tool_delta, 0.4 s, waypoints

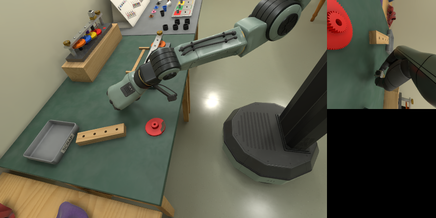R -225 450 415, -43 71 56, -80 0 -60, 9, tips 19 35 148, 21 73 150, 8 53 76, -13 51 67. Base. Camera 1310, -12 78 61, 99 15 0

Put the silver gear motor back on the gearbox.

R439473452501545530491t502521493i503480493m500500500r500500501 B500500500
